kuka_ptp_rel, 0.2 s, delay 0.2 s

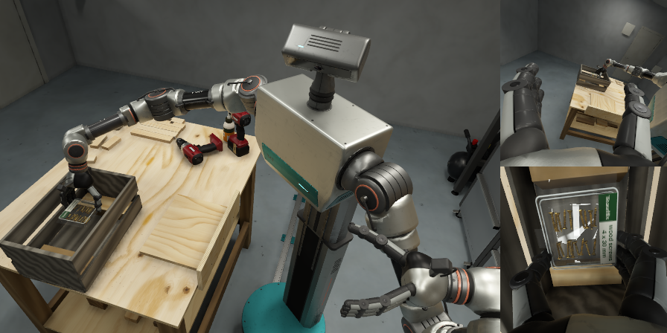R joints 62 52 -69 51 -91 69 -139, 664 -482 1050, 17 17 -97, 68 -73 -1, 94, tips 0 -59 146, 23 54 146, 0 53 147, -23 53 147. L joints -2 37 67 130 -59 88 -97, 305 382 1472, 67 -74 -7, -70 -66 25, 126, tips 0 76 145, 23 -74 147, 0 -74 147, -23 -74 147. Torso joints 929. Base. Camera 671 555 1993, -45 -62 -65, -83 56 4

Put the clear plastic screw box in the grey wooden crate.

R: PTP_REL {A1 -1.99, A2 -2.48, A3 0.25, A4 -4.29, A5 0.62, A6 -2.42, A7 -2.73}
R: GRIP(78.6)
